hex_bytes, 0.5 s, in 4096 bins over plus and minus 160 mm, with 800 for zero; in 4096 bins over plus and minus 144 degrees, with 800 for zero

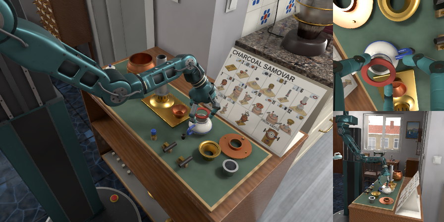R 133 659 709, 0 100 0, -100 0 9, 69, tips 0 -45 151, 33 19 150, -40 23 152. Base. Camera 778, 0 67 74, 100 0 0

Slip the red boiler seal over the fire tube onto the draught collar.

8467C672A7FF800838A23800800800800800800800800800800800800
